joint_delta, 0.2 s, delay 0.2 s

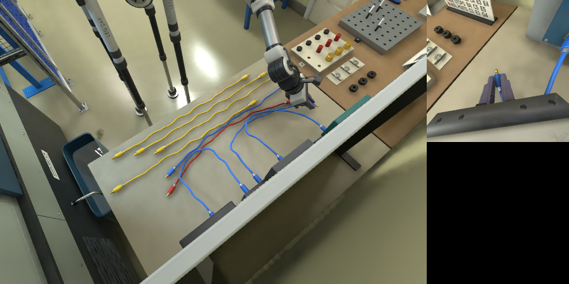R joints -63 96 111 87 131 60 -90, 868 332 46, 49 52 -71, 73 -68 0, 14. Torso joints 674. Base. Camera 1066 -259 769, -35 24 -90, 58 82 -1

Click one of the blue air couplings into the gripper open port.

R453570446537389403697487 B500500500
